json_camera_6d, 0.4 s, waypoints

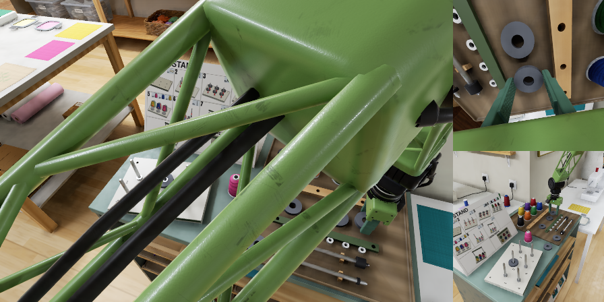R 361 183 700, 6 68 73, 34 -70 63, 51. Camera 683, -6 -68 -73
{"arm": {"position": [0.361, 0.183, 0.700], "rotation": [-0.937, -0.212, 0.279, 0.344, -0.699, 0.627], "gripper": 0.051}}

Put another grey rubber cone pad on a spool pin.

{"arm": {"position": [0.344, 0.106, 0.619], "rotation": [-0.937, -0.212, 0.278, 0.344, -0.698, 0.628], "gripper": 0.040}}
